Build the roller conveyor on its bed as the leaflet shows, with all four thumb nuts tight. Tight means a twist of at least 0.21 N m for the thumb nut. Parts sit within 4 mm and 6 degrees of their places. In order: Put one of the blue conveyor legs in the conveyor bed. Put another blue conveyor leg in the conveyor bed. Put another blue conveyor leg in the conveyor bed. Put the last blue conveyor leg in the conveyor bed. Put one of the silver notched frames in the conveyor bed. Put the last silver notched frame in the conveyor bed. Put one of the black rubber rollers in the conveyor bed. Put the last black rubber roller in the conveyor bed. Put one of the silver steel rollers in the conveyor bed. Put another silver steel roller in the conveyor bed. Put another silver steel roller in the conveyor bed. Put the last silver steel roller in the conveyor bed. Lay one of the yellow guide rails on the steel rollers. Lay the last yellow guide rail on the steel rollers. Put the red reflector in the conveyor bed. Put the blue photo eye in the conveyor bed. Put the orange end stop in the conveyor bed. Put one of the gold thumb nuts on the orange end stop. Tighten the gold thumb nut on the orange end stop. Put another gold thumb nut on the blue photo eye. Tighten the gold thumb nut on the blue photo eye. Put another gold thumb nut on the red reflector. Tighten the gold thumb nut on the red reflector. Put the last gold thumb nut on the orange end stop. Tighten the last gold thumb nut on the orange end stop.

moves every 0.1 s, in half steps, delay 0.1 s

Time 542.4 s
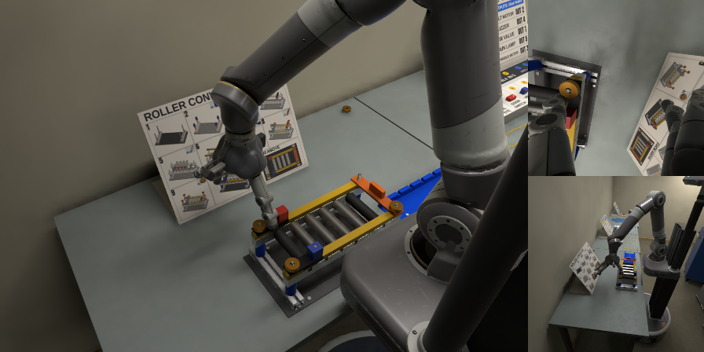C543 R485672418497600501431497572152t500402674i530623659m500591678r470625657e555538387

R497502468t500503501
R499500479t500505502
Rt500504502
hold
hold
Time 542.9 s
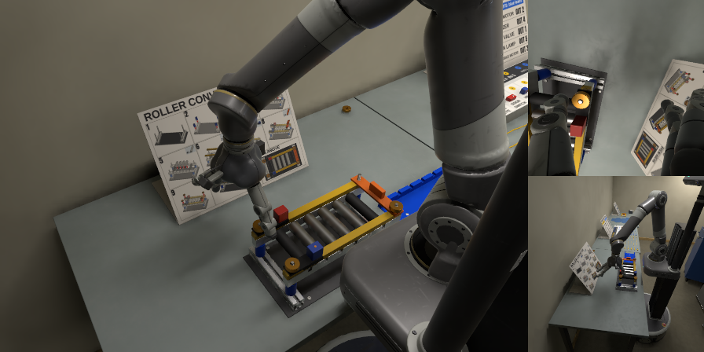C543 R484672414497600501431497572152t500406675i530623659m500591678r470625657e556538385

hold
R485500496t500501500
R471500492
R465500496
R469500504
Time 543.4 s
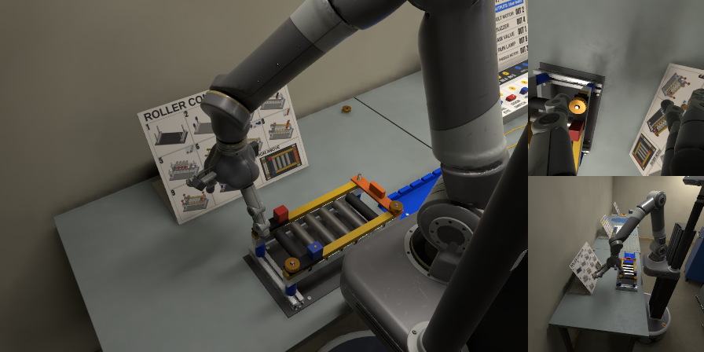C543 R479672413497600501431498572152t500407676i530623659m500591678r470625657e552539387

R473500512
R475500516
R482498519
R487496523t500503501
R495498526t500503502
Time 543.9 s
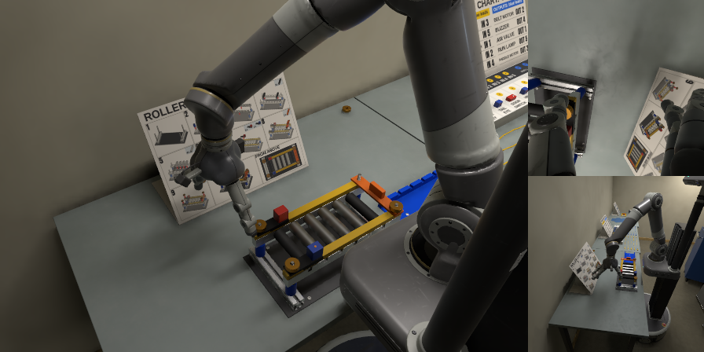C543 R473671416497600501432498573152t500406675i530623659m500591678r470625657e548541390

R501500528
R506500528
R516500528t500502501
R526502523
R527504514t500498499
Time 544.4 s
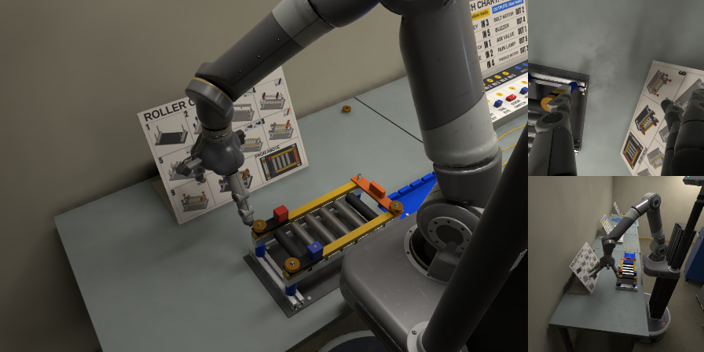C543 R475671423497600500432498573152t500411678i530623659m500591678r470625657e548541392

R526502505
R527500501t500495497
R531502493t500493496
R530502485t500490495
R524502476t500488495
